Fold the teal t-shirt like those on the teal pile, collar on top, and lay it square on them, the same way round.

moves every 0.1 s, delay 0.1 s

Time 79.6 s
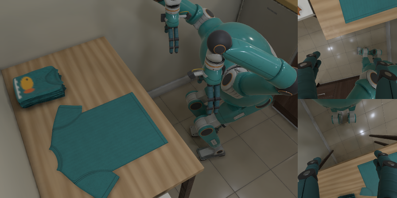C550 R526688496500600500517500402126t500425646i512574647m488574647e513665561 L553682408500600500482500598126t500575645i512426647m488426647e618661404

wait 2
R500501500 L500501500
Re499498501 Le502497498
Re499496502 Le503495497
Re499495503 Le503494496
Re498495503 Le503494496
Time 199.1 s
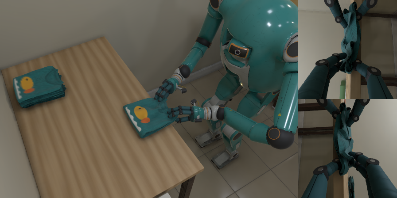C550 R513745456442500419500400500006t500487647i512509648m488511648e583748569 L527746432400500492500600501003t500511647i512491648m488491648e622711382

Ri500492498m500491498 Lm500508499
R500501500i500495498m500493498 Lt500494498i500505498m500505498
Rt500511496i500493497m500493497 Lt500486494i500509495m500509495
Rt500514495i500491496m500491496 Lt500479491i500514493m500514493
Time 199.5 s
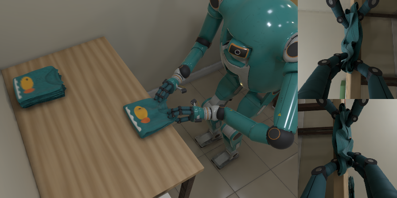C550 R513746456442500419500400500005t500484647i512506648m488507648e583748569 L527746432400500492500600501003t500514647i512494648m488493648e622710382

Lt500477489i500516492m500516492
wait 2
Rt500513495
Ri500490495m500490495
Rt500514494
R502499500m500489495 L501499500
R502498501 L501497500
R502498501t500515494i500489495
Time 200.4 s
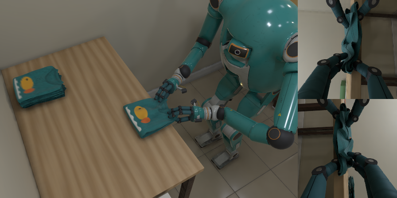C550 R514745456442500419500400500004t500486647i512506648m488508648e583748569 L527745432400500492500600500001t500512647i512494648m488493648e622710382

hold
Rm500488495
Ri500488495
Rt500516493
hold
Rm500487494
Rt500517493i500487494
hold
Rt500518492
Ri500486494m500486494
hold
Ri500486493
Rt500519491m500485493
Ri500485493
Rt500520491
hold
Rm500484493
hold
Rt500521490i500484492
Rm500484492
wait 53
R500497500501500499500 L500497500500500499500
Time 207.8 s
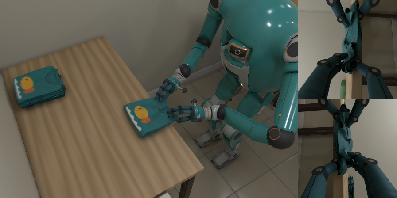C550 R514745456442500419500400500004t500486647i512506648m488508648e583748570 L527745432400500492500600501001t500512647i512494648m488494648e622710381

R500494500 L500493501500500498500
R499490500502500499500 L500490500500500498500
R499488499503500498500 L500488500500501497500e497488494
R500485499503500498500 L500485500500501496500e496485493
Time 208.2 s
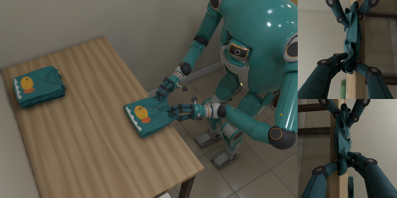C550 R514742456442503419499400497004t500486647i512506648m488507647e579748571 L528742432400502492502600501001t500511647i512494648m488494647e622708380

R499484499503500498500 L499483500500500496500e497485493
R498481499504500497500 L499481499500500495500e497484493
R497480498505500496500 L498480499500500494500e496481493
R496480498505500496500 L497480498501500494500e495479493
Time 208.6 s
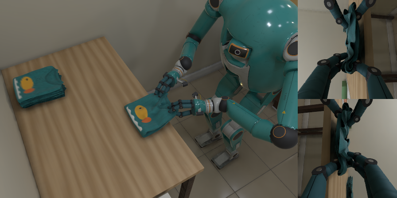C550 R513735456442510419494400492004t500486647i512506647m488507647e569745573 L527735432401510493510600500000t500511646i512494648m488494647e621702377

R495480497505500496500 L495479498501500493500
R495482496506500496500 L495481497500500493500
R494482496505500497500e470487492 L494482497500500494500
R495485497504500497500 L494486497501500495500
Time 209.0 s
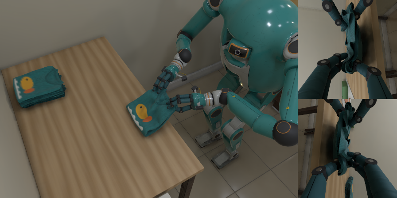C550 R511726454443520420489402484004t500486647i512506647m488507647e555740571 L525726431402519493519598501000t500511646i512494648m488494647e618692374

R495488498503500497500m500484493 L495489497501500496500
R497493499502500499500 L498494498
hold
hold
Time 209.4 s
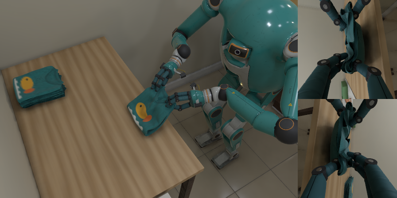C550 R510723453443524421486403480003t500486647i512506647m488507647e547736569 L524722430403524493524597502000t500511646i512494647m488494647e617686373

hold
L500500500
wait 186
R499495499501500499500 L498495499500500499500
R497490498502500498500 L497490498500500497500
R496486498503500498500 L496485497500500496500
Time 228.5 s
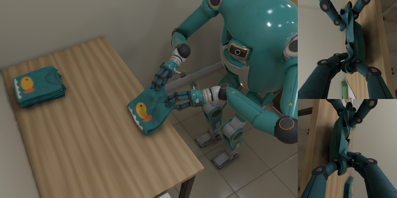C550 R509721453444525421485403480003t500486647i512505647m488507647e546736568 L523721430403525493525597502000t500511646i512494647m488494647e617686373

R495483497504500497500 L495483496500500496500e495477497
R494480496504500497500 L493480496500500495500
R492477495505500497500 L492478496500500494500
R491474495505500496500 L491474494501500494500
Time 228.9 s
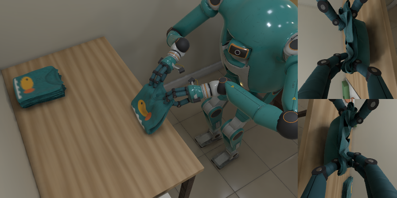C550 R507714452445532423481405474003t500486647i512505647m488507647e539731564 L521713428405532493532595502000t500511646i512494647m488494647e615677372

R491474495505500496500 L490473494501500493500
R490471494505500497500e474473481 L489470494500500493500
R489470493505500497500e475471480 L489470493500500494500
R488470493504500497500 L488469493501500495500
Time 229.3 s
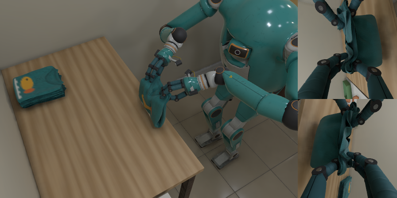C550 R503701449446540426477408467003t500485647i512505647m488507647e528722555 L516701426409541493540591502000t500511646i512494647m488494647e614664371

R488471493504499497500 L488471493501500496500e500472503
R488471494504500498500 L489471493500500496500
R488473494503500498500 L489474493500500496500
R489475494502500498500 L489475494500500497500
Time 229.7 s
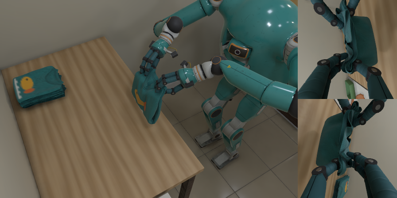C550 R498689446448546428473411462003t500485647i512505647m488507647e519710547 L511689423412546493546589503000t500511646i512494647m488494647e614652373

R491478495502500498500 L490477495500500498500
R493481496502500499500 L492481496500500498500
R494485496502500499500 L494486496500500498500
R496492498 L496492498
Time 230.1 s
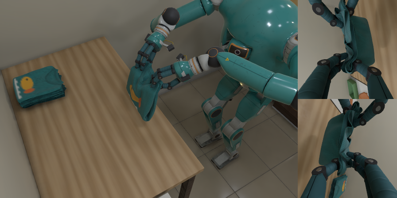C550 R494680444450550429471413460003t500485647i512505647m488507647e515702541 L507680420413549493549587503000t500511646i512494647m488494647e613645374

R499498499
L500499500
hold
hold
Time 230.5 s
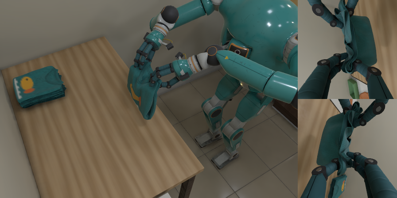C550 R493679444450550430471414459003t500485647i512505647m488507647e515700540 L506678420414550493550587503000t500511646i512494647m488494647e613644375

hold
hold
hold
hold
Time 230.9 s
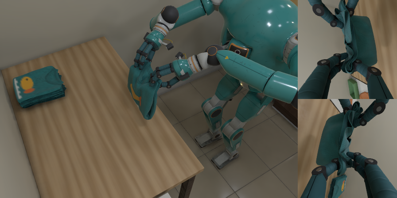C550 R493679444450550429471413459003t500485647i512505647m488507647e515700540 L506678420414550493550587503000t500511646i512494647m488494647e613644375

hold
hold
hold
hold
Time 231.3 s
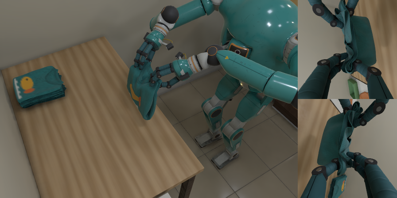C550 R493679444450550429471413459003t500485647i512505647m488507647e515700540 L506678420414550493550587503000t500511646i512494647m488494647e613644375

hold
hold
hold
hold
hold
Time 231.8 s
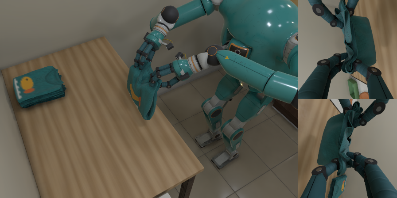C550 R493679444450550429471413459003t500485647i512505647m488507647e515700540 L506678420414550493550587503000t500511646i512494647m488494647e613644375

hold
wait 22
B504500498
B512500495
B523499490
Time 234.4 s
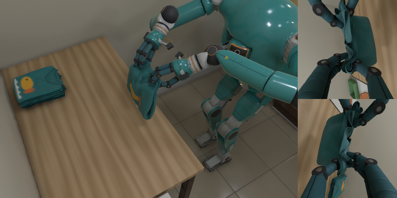C550 R492679444449550430471413459003t500485647i512505647m488507647e514700540 L506678420413550494549587503000t500511646i512494647m488494647e613644375

B534498485
B544498481
B552498478
B558497475
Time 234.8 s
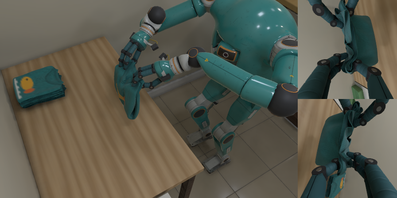C550 R475679444446550432469413461003t500485647i512505647m488507647e503700539 L487678419413550498550587501000t500511646i512494647m488494647e595644369

B562497473
B565497472
B567496471
B565496472
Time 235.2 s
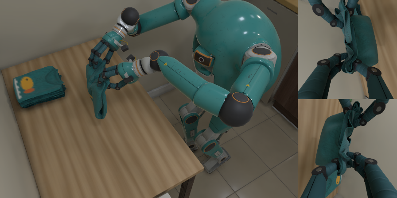C550 R445679445441550437466413463003t500485647i512505647m488507647e482700537 L455678420413550505550587497000t500511646i512494647m488494647e560644361

B562497473
B556497475
B550497478
B542498481
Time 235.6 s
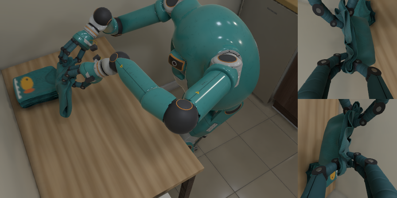C550 R416679449436550442463414466003t500485647i512505647m488507647e460700538 L424679423414550512549587493000t500511646i512494647m488494647e523644356

B533499485
B523499490
R503498501 B513499495
hold
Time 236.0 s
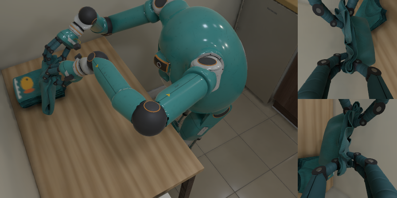C550 R402679451434550444461414468003t500485647i512505647m488507647e448700539 L409679425415550516549587491000t500511646i512494647m488494647e502644355

hold
hold
hold
hold
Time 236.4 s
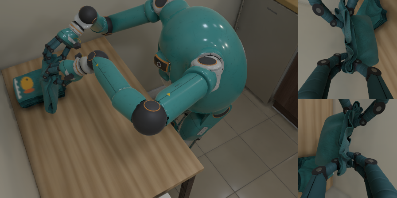C550 R403679452434550444462413468003t500485647i512505647m488507647e448700539 L410678426415550516549587491000t500511646i512494647m488494647e501644355

hold
hold
hold
hold
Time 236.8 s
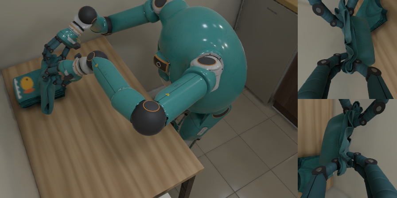C550 R403679452434550445462413468003t500485647i512505647m488507647e448700539 L409678426415550516549587491000t500511646i512494647m488494647e501644355

hold
hold
hold
hold
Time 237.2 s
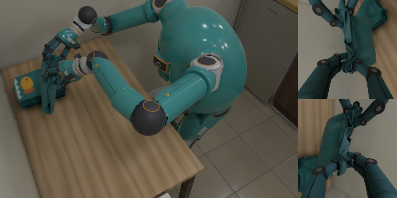C550 R402679452434550445461413468003t500485647i512505647m488507647e448700539 L409678426415550516549587491000t500511646i512494647m488494647e501644355

hold
hold
hold
hold
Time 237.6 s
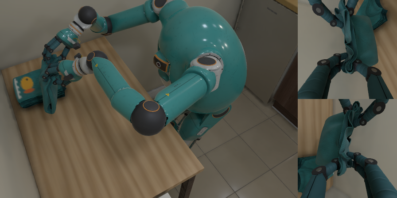C550 R402679452434550445461413468003t500485647i512505647m488507647e448700539 L409678426415550516549587491000t500511646i512494647m488494647e501644355

hold
hold
hold
hold
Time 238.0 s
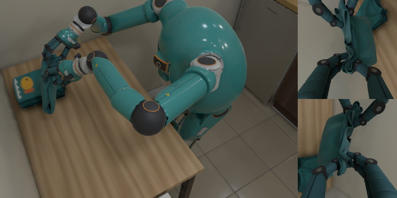C550 R402679452434550445461413468003t500485647i512505647m488507647e448700539 L409678426415550516549587491000t500511646i512494647m488494647e501644355

hold
R494500503500499500500 L494500504500499500500
R487500507 L488500508
R480501511499498500500 L483501512500498501500
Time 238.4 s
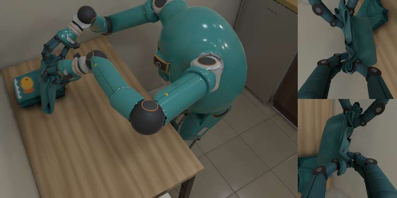C550 R401679453434550444462413468003t500485647i512505647m488507647e448700540 L408679427415550515549587491000t500511646i512494647m488494647e500644355

R478501513499497501500 L481501513500497501500
R475501513499497501500 L479501514500497501500
R472500514499497501500 L477500515500497501500
R471501515499497501500 L475502516500496501500
